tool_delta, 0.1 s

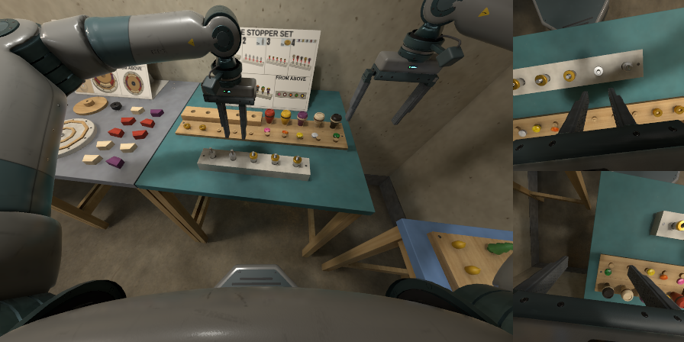R 352 322 440, -1 100 0, -99 -1 12, 128. L -67 367 420, 0 100 0, -99 0 13, 42. Base. Camera 470, 0 80 59, 100 0 0

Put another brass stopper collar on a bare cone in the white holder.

R500499500 L459562515499500500500 B500500500
